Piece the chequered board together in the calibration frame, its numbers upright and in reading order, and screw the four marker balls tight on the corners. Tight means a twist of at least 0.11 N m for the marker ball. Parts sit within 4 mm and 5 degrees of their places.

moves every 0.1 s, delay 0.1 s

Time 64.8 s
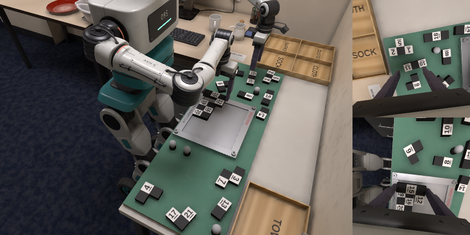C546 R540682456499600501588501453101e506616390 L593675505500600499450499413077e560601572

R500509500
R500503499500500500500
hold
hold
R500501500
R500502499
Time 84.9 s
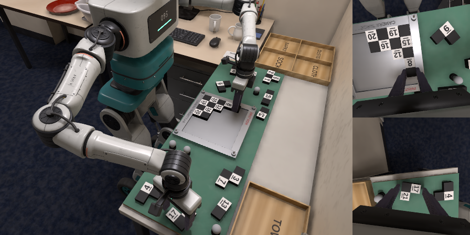C546 R499687327501600499427502568078e427610349 L562689445499600501547499588041e570608519

hold
L500495500
L500486500
L501479506
L502477519500499500500
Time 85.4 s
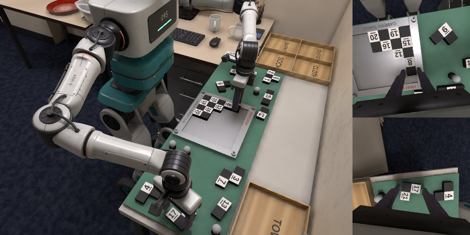C546 R499687327501600499427502568078e427610349 L562685445500600501547500588041e570607519

L503482521
L502491511
hold
hold
hold
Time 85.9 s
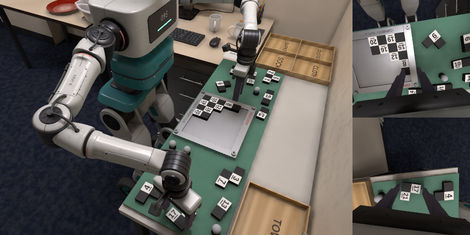C546 R499687327501600499427502568078e427610349 L563679451500600500546500589041e571603526

L503497518500499500536
L505495535500498500500
L506496541500498500500e500493541
L506498541500498500500
L506500541501498500500
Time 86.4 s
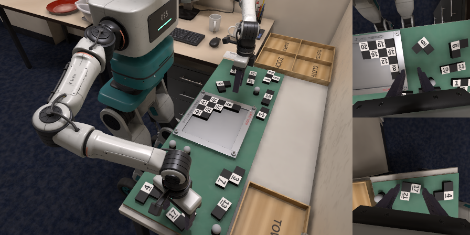C546 R499687327501600499427502568078e427609349 L566677468500600500543500590062e570600543

L506501541501498500500
L506500541501498500500
L507500541501498501500
L507501541501498501500
L507501541500498500500
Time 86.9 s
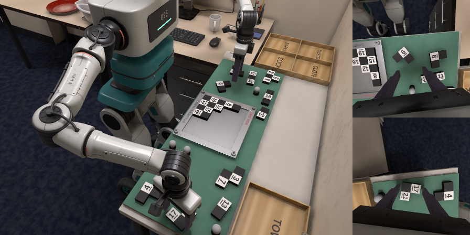C546 R499687327501600499427502568078e427609349 L569677491500600500540500592077e564601566

L506501541500498500500
L506501541501498500500
L506504541501498500500
L506509538501498500500
L504516527501498500500
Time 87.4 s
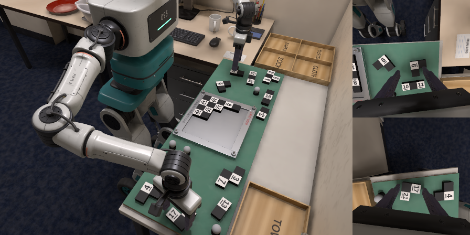C546 R499687327501600499427502568078e427609349 L572680513500600500536500593077e551602585

L502521514
L501519505
L500513502
L500507500
hold
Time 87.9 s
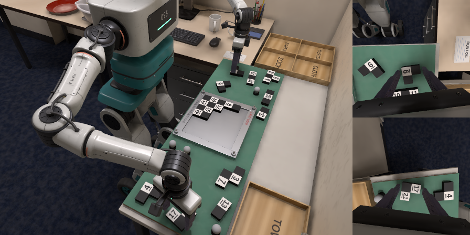C546 R499687327501600499427502568078e427609349 L573688517500600501535499593077e549604587

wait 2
L501501500
L501503500
L501505499
L500505499
L500504500
